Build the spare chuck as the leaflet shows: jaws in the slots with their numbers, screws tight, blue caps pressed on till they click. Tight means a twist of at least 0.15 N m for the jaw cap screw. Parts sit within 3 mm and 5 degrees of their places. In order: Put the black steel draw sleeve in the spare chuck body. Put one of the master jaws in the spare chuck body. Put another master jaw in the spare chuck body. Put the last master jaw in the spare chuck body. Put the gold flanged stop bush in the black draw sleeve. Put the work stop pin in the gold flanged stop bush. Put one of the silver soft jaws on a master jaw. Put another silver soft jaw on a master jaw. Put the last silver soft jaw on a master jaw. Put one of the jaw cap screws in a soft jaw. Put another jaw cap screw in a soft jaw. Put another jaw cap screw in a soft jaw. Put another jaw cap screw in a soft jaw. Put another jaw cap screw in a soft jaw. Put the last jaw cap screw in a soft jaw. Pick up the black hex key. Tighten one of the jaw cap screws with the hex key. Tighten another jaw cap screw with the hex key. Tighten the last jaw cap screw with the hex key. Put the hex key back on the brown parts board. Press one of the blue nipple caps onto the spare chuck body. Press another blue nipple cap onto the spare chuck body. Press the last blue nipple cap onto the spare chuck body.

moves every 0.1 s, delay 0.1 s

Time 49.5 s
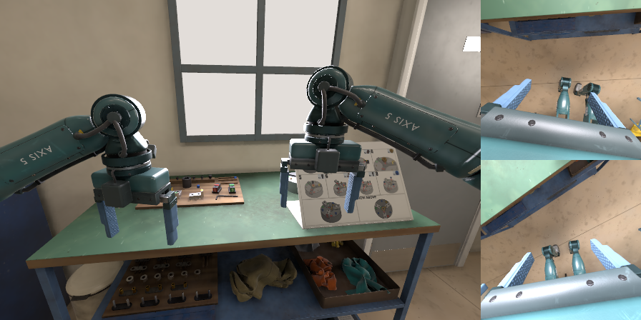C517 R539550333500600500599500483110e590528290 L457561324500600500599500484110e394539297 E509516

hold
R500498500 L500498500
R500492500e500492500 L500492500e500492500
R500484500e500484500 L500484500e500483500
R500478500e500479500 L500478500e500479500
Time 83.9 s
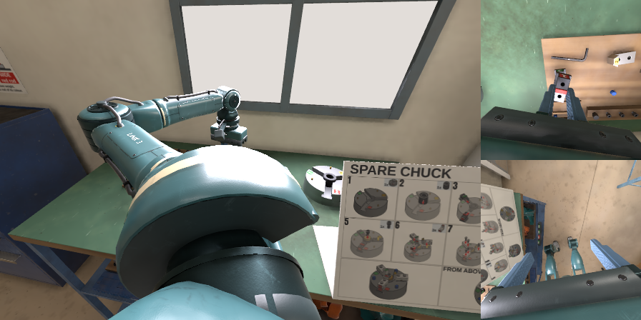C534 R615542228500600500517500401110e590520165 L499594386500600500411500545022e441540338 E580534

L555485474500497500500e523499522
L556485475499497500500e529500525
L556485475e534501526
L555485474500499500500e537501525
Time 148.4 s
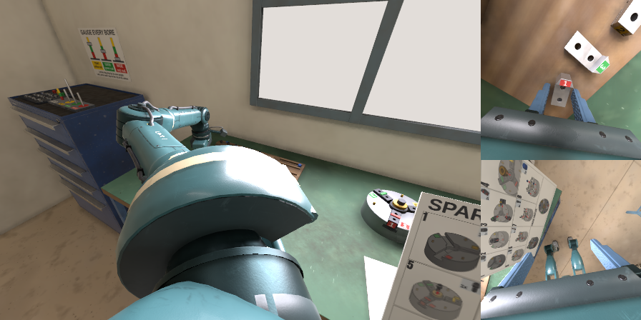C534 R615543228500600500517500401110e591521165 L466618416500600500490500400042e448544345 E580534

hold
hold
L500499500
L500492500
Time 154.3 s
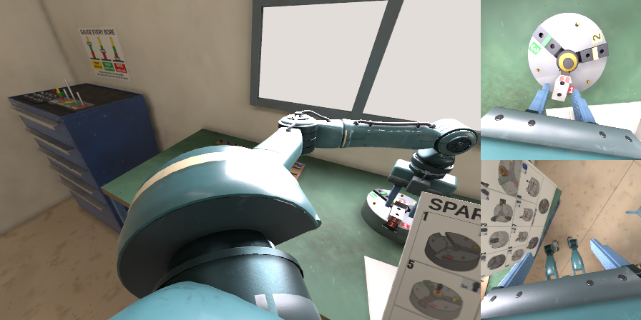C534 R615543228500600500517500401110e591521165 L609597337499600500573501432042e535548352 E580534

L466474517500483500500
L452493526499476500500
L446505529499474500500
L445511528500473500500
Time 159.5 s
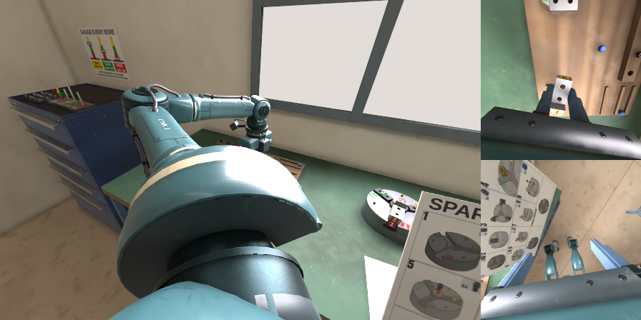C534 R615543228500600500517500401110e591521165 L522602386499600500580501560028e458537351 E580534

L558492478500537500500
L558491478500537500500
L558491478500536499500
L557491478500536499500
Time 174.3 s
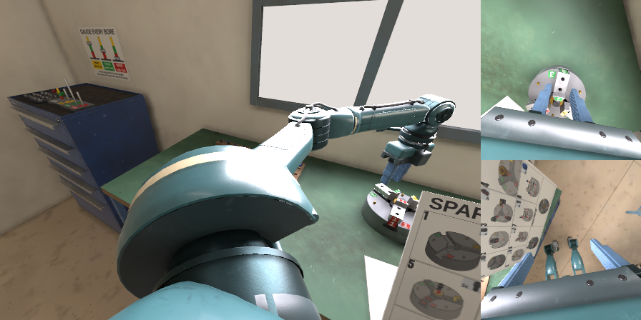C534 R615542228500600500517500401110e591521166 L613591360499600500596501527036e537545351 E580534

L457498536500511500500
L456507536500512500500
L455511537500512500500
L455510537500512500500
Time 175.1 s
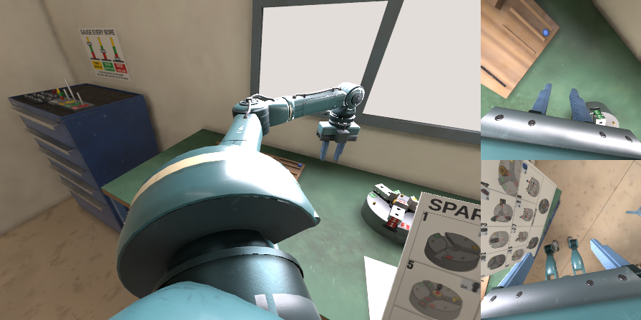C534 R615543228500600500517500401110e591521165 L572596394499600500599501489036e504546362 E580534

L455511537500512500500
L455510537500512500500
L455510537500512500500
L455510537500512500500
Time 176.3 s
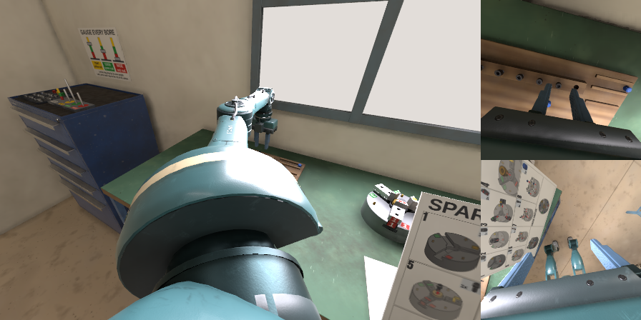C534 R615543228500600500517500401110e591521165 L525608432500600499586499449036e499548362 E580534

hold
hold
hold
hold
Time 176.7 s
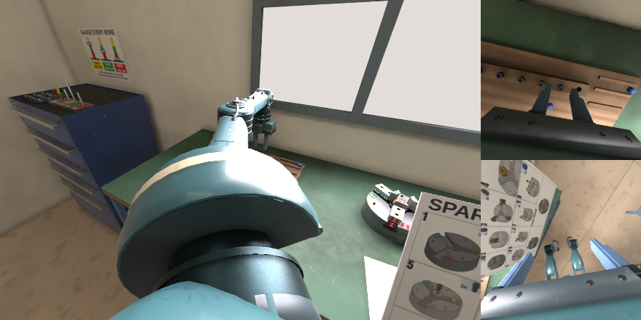C534 R615543228500600500517500401110e591521165 L525608433500600500586500449036e499548362 E580534

hold
L500505499500500500490
L500511498
L500514499
L500513500
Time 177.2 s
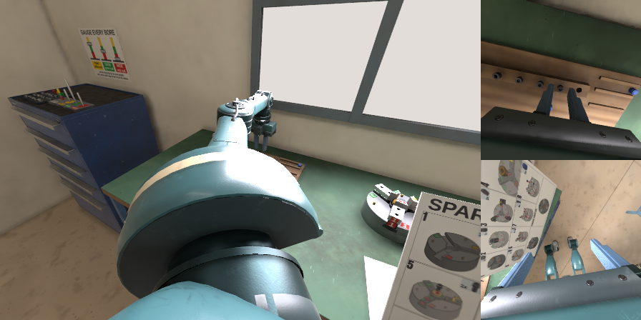C534 R615543228500600500517500401110e591521165 L525612432500600500586500449026e498549362 E580534

L500508500
hold
hold
hold
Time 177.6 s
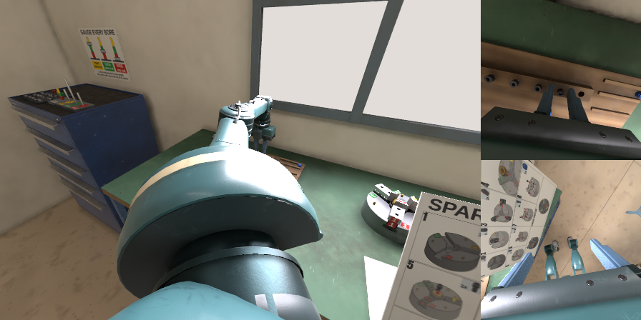C534 R615543228500600500517500401110e591521165 L525614432500600500586500449026e499550362 E580534

hold
L501500500500500500481
hold
hold
hold
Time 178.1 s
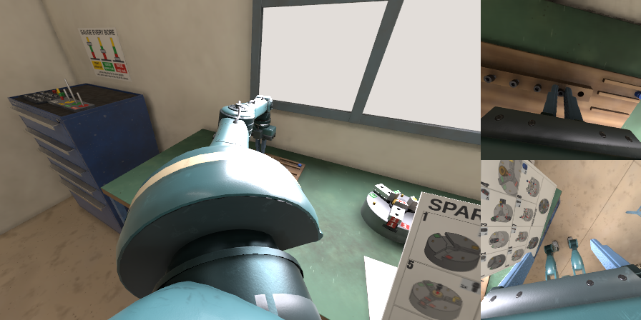C534 R615543228500600500517500401110e591521165 L525614432500600500586500449013e499550362 E580534

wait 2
L500496500
L499488500
L500474499500501500500
L502459498500502500500
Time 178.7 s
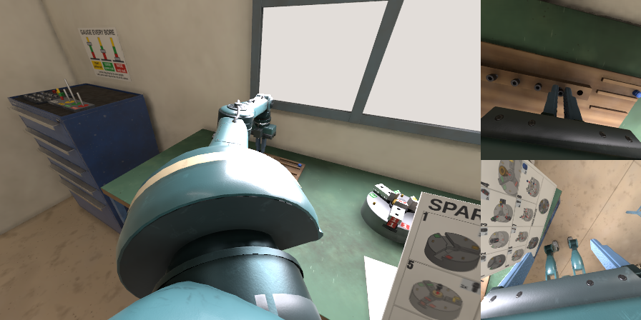C534 R615543228500600500517500401110e591521165 L525611432500600500586500449012e497548362 E580534

L513457489500508500500
L528466476500519500500
L539477467500527501500
L544485462499531500500
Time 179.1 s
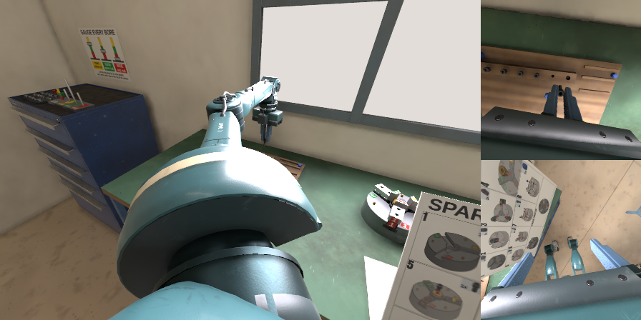C534 R615543228500600500517500401110e591521165 L534594425500600501574501432012e492544362 E580534

L546489461499532500500
L547489461499532500500
L547489460499533500500
L547490460500533500500
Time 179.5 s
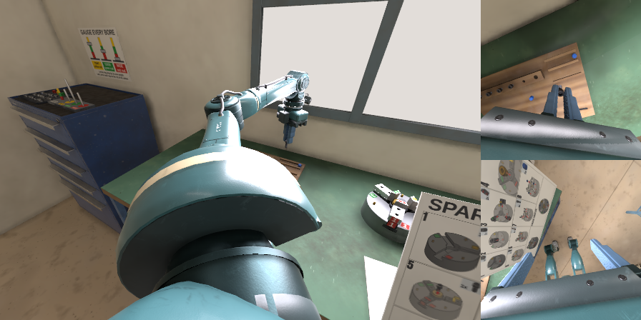C534 R615543228500600500517500401110e591521165 L554589408500600500534500406012e496544362 E580534

L546489461500531500500
L546489461500530500500e528499499
Re500499500 L546489462500524500500e532497497
L546489462499515500500e535498495
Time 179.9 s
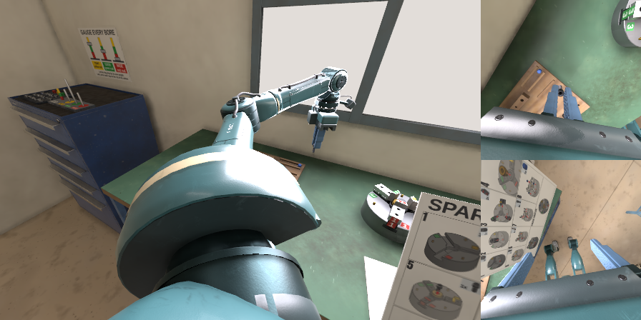C534 R615543228500600500517500401110e591521165 L574584390500600500487500401012e508545361 E580534

L546489461499507500500e538499492
L546489461e540498490
L546489462e540496485
L546489462500500500500
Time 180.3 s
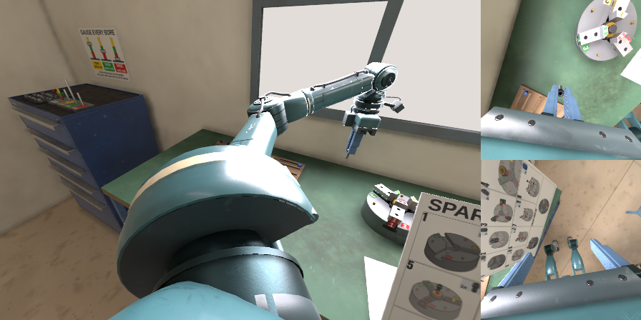C534 R615543228500600500517500401110e591521165 L594579373499600500478499403012e525543357 E580534

L546489461
L546489461
L546490462
L546492462
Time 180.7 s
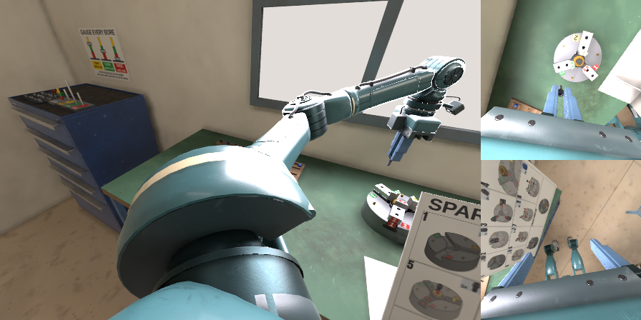C534 R615543228500600500517500401110e591521165 L614574356499600499478499403012e545540345 E580534

L538508468
L525533480
L512547492
L504544498e498519503
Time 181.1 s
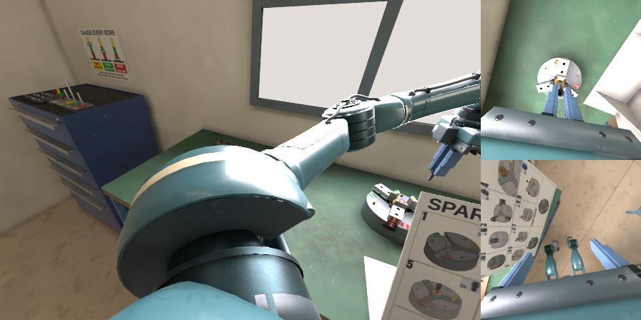C534 R615543228500600500517500401110e591521165 L628585344499600500478499403012e555543335 E580534

L501532499e497512504
L500518500
L499509501
hold
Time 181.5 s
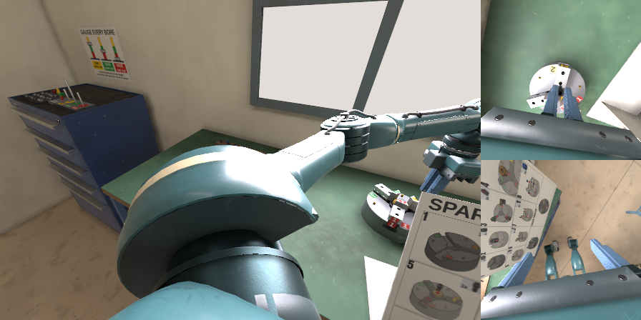C534 R615543228500600500517500401110e591521165 L629594344499600500478500403012e554547337 E580534

L500501500
hold
hold
hold
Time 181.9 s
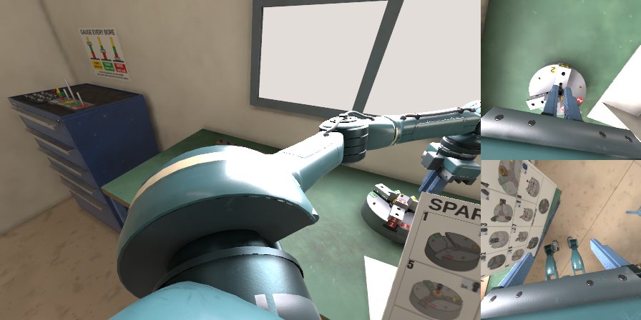C534 R615543228500600500517500401110e591521165 L629595344499600500478499403012e554547337 E580534

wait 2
L500502500498500501500
L500504499497500502500
L501505499498500501500
L501505500
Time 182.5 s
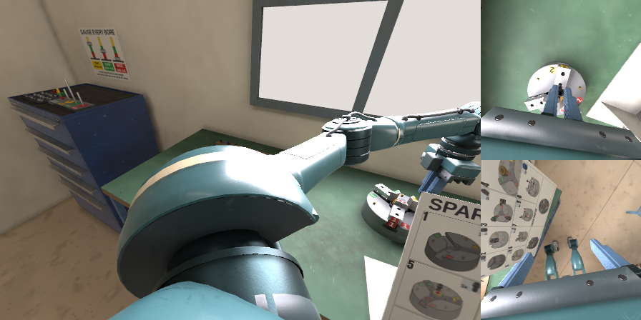C534 R615543228500600500517500401110e591521165 L629596344498600497478496403012e555547335 E580534

L500507500
L500509500
L500510500
L500510500
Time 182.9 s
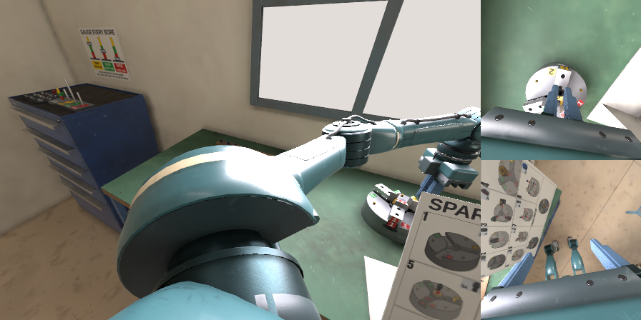C534 R615543228500600500517500401110e591521165 L629600344498600497478496403012e555549335 E580534

L500507500
L500505500
hold
hold
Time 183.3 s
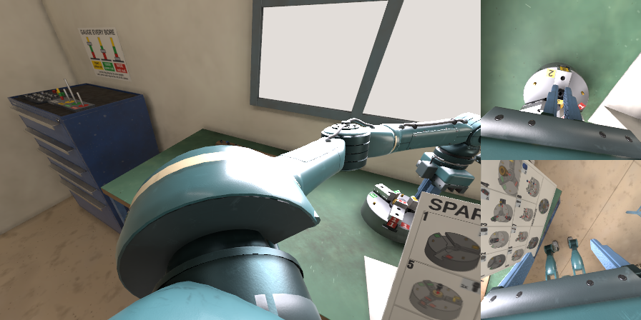C534 R615543228500600500517500401110e591521165 L629602344498600497478496403012e555550335 E580534

hold
L500502500500500500515
L500502500500500500514
hold
L500499500
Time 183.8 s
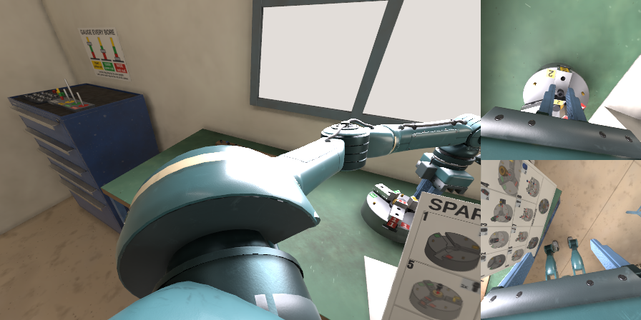C534 R615543228500600500517500401110e591521165 L629602344498600497478497403026e555551335 E580534

L500494500
L500487500
L497474501
L492459503500498500500
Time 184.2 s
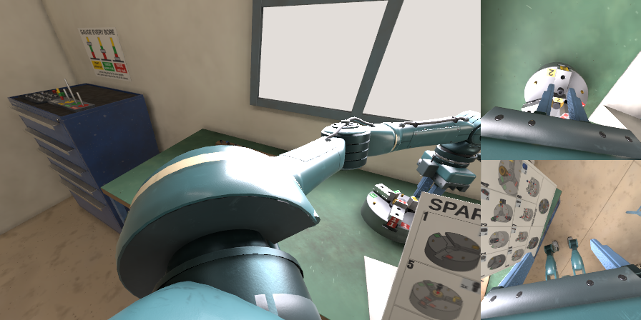C534 R615543228500600500517500401110e591521165 L628598344498600497478496403026e555548336 E580534

L480461509500495500500
L461480517500490500500
L448498523500487500500e449507541
L443506526499486500500e442505538
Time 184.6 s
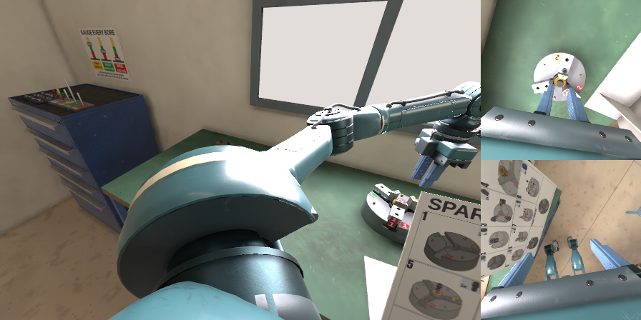C534 R615543228500600500517500401110e591521165 L616586349499600497488497401026e540547349 E580534

L441508525499485501500
L441509525500485501500
L442508525500485501500
L442508525500485500500
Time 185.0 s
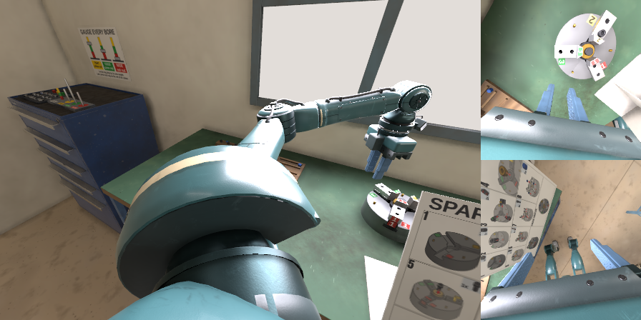C534 R615542228500600500517500401110e591520165 L588589362500600498513498401026e514547360 E580534

L442508526500485500500
L441508526499486501500
L442508525499486501500
L443508525500485500500
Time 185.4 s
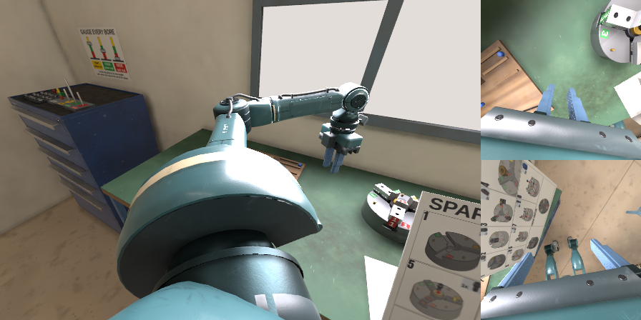C534 R615542228500600500517500401110e591520165 L566592372500600497532497405026e488543362 E580534

L443507525500485500500
L442507525500486501500
L442508525500486501500
L443508525500485500500
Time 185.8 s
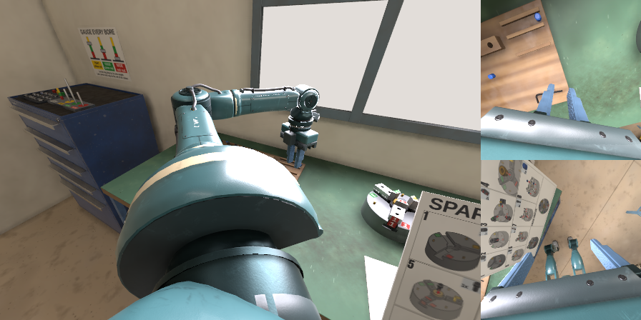C534 R615542228500600500517500401110e591520165 L540595383500600498552498415026e468536356 E580534

L443507526501485500500e467490483
L443507526501486501500e470496483
L443507525500486501500e475496484
L442508525500485500500
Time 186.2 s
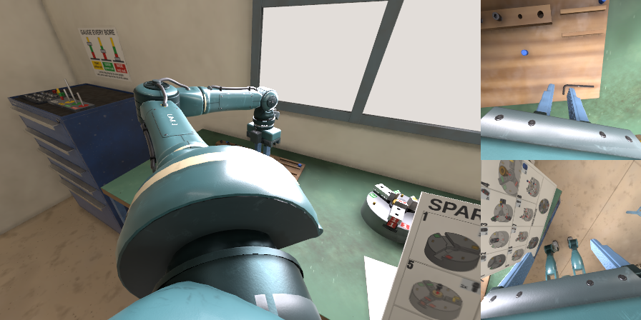C534 R615543228500600500517500401110e591521165 L515599395500600499570499428026e454533349 E580534

L443508526500485500500
L443507526501486501500
L443507525501486501500
L442507525500485501500
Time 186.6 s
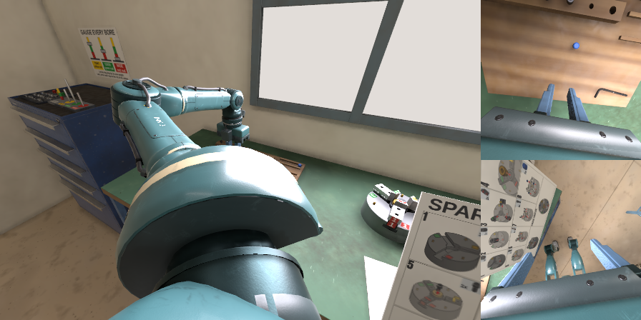C534 R615543228500600500517500401110e591521165 L490602406500600499584499446026e448532344 E580534

L444507525500486500500
L447507524501487500500
L455506520501489501500
L469504514501492501500
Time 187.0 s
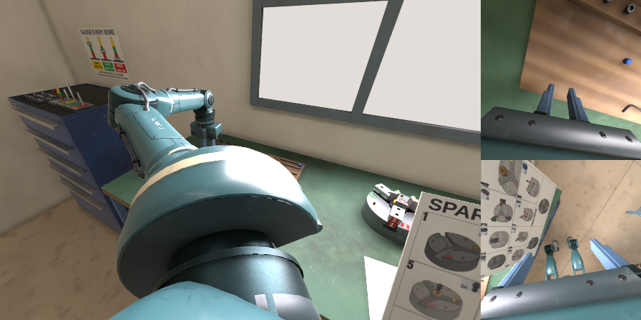C534 R615543228500600500517500401110e591521165 L466605417501600499594499465026e449536345 E580534

L483503508500495501500
L493501503
hold
hold
